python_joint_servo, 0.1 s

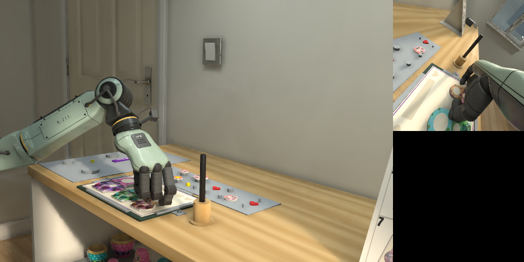R joints 58 26 96 -29 -96 47, 339 -565 810, 5 -3 -100, -40 -92 1, 26, tips 21 25 129, 22 88 130, 8 52 88, -13 49 78. Torso joints 525. Camera -414 -1090 1140, 86 48 -18, 49 -87 3
arm.servo_j([1.005, 0.448, 1.683, -0.501, -1.674, 0.826])
arm.gripper.move(0.026)
arm.move_thumb(0.021, 0.025, 0.129)
arm.move_index(0.022, 0.088, 0.130)
arm.move_middle(0.008, 0.052, 0.088)
arm.move_ring(-0.013, 0.049, 0.078)
torso.move(0.525)

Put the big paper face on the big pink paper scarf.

arm.servo_j([1.005, 0.450, 1.689, -0.501, -1.682, 0.821])
arm.move_thumb(0.022, 0.025, 0.129)
arm.move_middle(0.008, 0.052, 0.089)
arm.move_ring(-0.014, 0.049, 0.079)
